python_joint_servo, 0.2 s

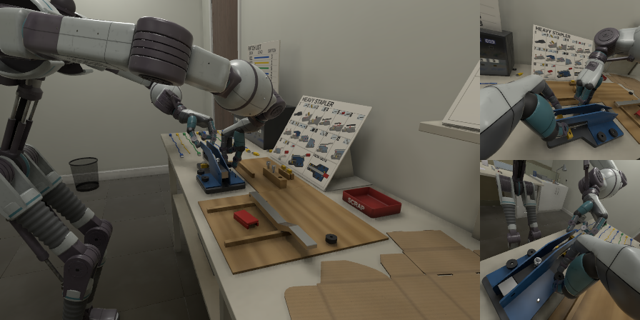R joints 107 36 -103 84 126 -79 -85, 646 -123 61, -17 -13 -98, -61 79 0, 9, tips 22 37 153, 23 78 155, 9 56 79. L joints 84 54 -92 135 8 -54 128, 560 -3 103, 11 -69 -71, -99 -16 0, 17, tips 21 -32 153, 23 -84 154, 9 -55 93. Torso joints 466. Camera 534 -1143 385, 14 95 -30, 99 -14 0
right.servo_j([1.876, 0.633, -1.802, 1.462, 2.192, -1.374, -1.484])
right.gripper.move(0.009)
right.move_thumb(0.022, 0.037, 0.153)
right.move_index(0.023, 0.078, 0.155)
right.move_middle(0.009, 0.056, 0.079)
left.servo_j([1.469, 0.939, -1.608, 2.349, 0.135, -0.935, 2.235])
left.gripper.move(0.017)
left.move_thumb(0.021, -0.032, 0.153)
left.move_index(0.023, -0.084, 0.154)
left.move_middle(0.009, -0.055, 0.093)
torso.move(0.466)

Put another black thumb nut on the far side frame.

right.servo_j([1.875, 0.635, -1.802, 1.462, 2.191, -1.375, -1.486])
right.gripper.move(0.000)
right.move_thumb(0.022, 0.045, 0.151)
right.move_index(0.024, 0.071, 0.153)
left.servo_j([1.469, 0.939, -1.608, 2.349, 0.134, -0.935, 2.235])
left.move_thumb(0.021, -0.031, 0.153)
